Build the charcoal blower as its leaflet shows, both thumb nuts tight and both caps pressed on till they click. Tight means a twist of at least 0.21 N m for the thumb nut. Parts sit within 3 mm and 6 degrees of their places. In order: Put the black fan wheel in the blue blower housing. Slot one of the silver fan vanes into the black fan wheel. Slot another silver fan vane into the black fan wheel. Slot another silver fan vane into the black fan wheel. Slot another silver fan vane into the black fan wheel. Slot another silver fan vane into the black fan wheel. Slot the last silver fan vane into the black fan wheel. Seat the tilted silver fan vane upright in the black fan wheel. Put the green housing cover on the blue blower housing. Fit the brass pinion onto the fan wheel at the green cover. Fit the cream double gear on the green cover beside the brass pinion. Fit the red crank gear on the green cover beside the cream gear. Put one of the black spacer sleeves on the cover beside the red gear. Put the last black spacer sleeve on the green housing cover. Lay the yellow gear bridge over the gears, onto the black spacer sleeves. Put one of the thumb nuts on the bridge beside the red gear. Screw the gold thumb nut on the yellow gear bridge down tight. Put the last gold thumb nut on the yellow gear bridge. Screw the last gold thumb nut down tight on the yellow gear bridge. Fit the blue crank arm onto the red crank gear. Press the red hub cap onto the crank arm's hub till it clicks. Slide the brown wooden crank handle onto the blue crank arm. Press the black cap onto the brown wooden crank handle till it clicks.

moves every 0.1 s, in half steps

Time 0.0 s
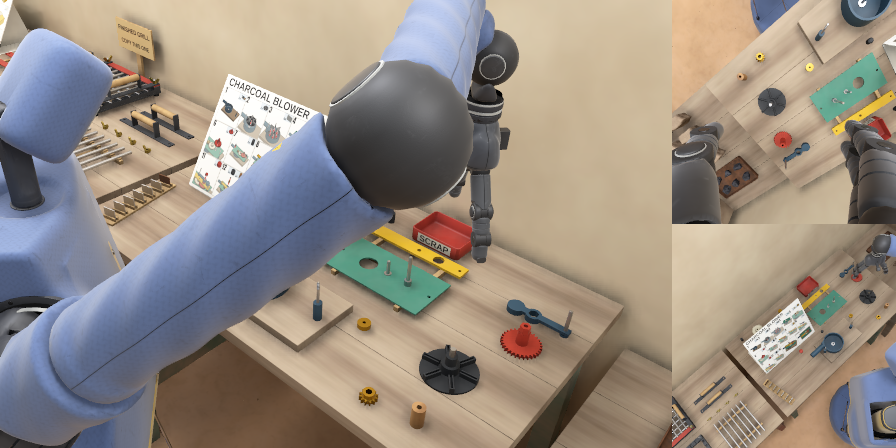C535 R557647467500600500486500599152t500408677i515590678m485590678e515562366

R497498503
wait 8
R497500500t500501500i500499500m500499500
R499514499t500509500i500491500m500491500e497496497
R500532494500498500500t500512500i500488500m500488500e490490495
R502552490t500511500i500489500m500489500e488490492
R505568487500496500500t500508499i500490499m500490499e489492491
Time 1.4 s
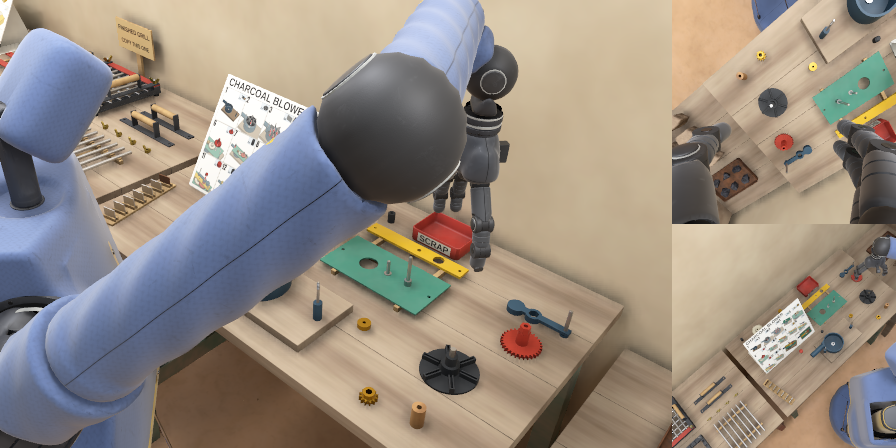C535 R558654466500600500485500599136t500420677i515578679m485578679e512560365

R505580485501496499500t500506500i500489500m500489500e501502489
R504586483501496499500t500506500i500489500m500489500e519520482
R504586483501496499500t500506500i500489500m500489500e534538477
R505584485501494499500t500507500i500489500m500489500e539544481
R504584483t500508500i500489500m500489500e548556478
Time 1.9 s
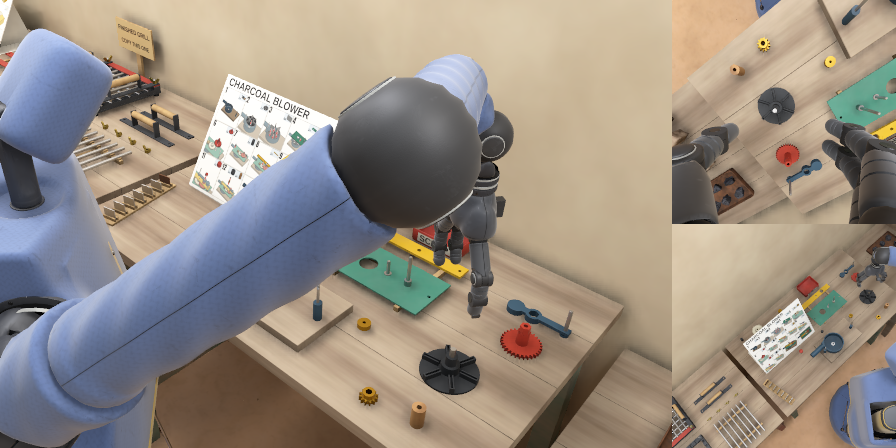C535 R560677461500600500480500598110t500430677i515562678m485562678e517564361

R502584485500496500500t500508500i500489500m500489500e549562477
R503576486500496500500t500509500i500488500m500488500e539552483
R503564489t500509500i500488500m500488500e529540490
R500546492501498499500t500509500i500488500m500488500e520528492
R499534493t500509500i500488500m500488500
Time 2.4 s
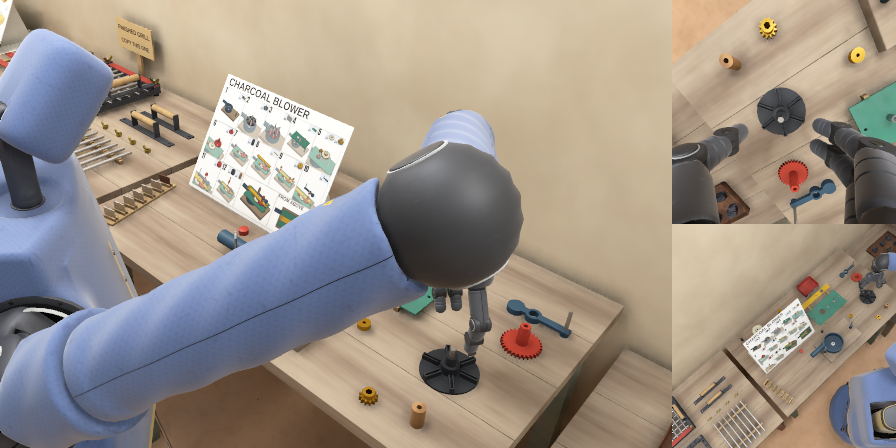C535 R561696457500600500478500597080t500443677i515545678m485545678e526576358

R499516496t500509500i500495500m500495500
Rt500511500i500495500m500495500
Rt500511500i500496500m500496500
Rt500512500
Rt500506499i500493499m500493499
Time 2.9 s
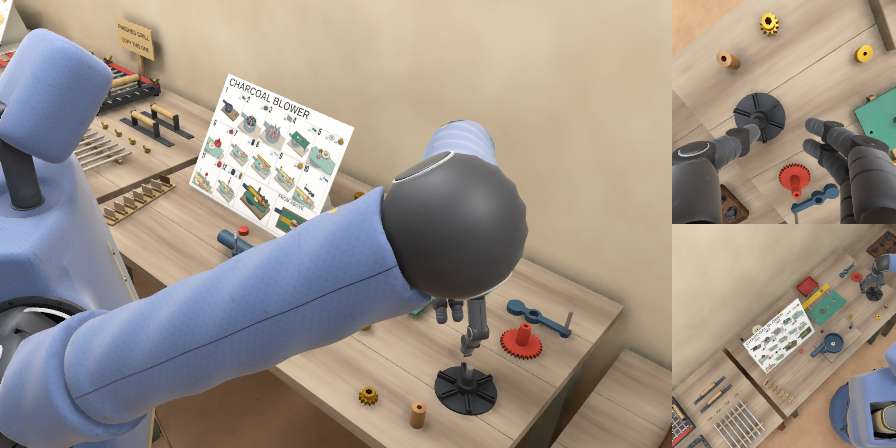C535 R561698457500600500477500597055t500458677i515536678m485536678e526577357

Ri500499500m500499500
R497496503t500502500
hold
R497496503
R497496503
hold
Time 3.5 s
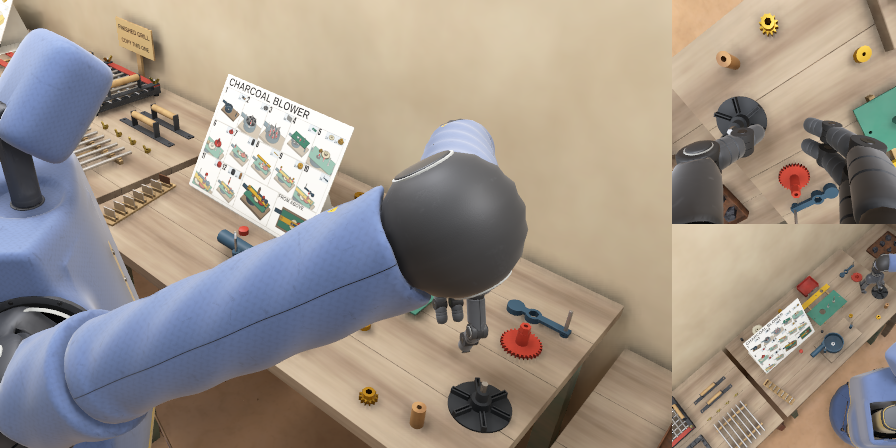C535 R561698457500600500477500597049t500463677i515535678m485535678e526577357

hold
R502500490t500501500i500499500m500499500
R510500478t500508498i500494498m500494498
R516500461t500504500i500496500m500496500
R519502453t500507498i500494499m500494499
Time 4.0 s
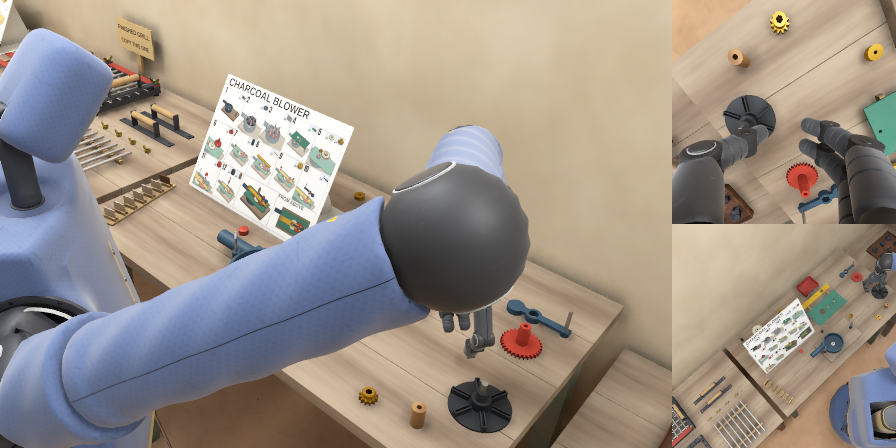C535 R564698451500600500477500597040t500468676i515531678m485531678e526578353

R524502446t500515496i500488498m500488498e496506463
R527502446t500504500i500497500m500497500e493504466
R525502447t500495502i500503501m500503501
R522508453t500491503
R516516464
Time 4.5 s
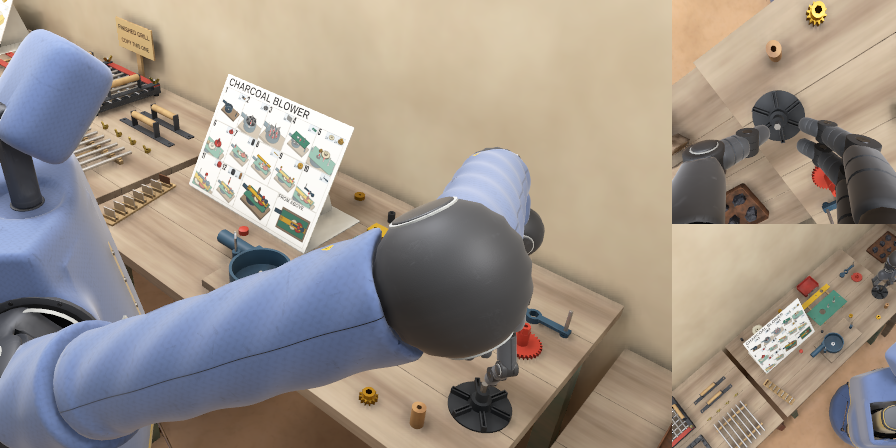C535 R570700438500600501477499597036t500470676i515529678m485529678e524579343

R508524479
R503526492
R499522499
R497512503
hold
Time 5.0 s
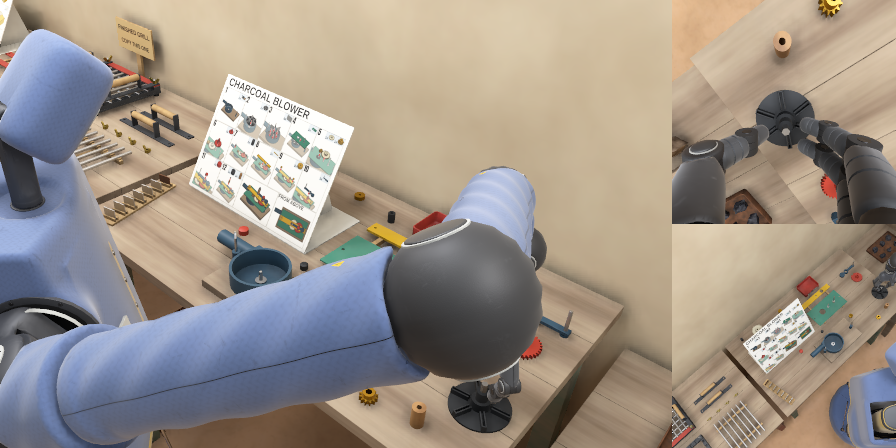C535 R571706435500600500477500597039t500469677i515530678m485530678e526583341

hold
hold
R497514500t500501500i500499500m500499500e507506505
R497532500t500508498i500494499m500494499
R496540501t500504500i500497500m500497500
R496536501t500507498i500495499m500495499
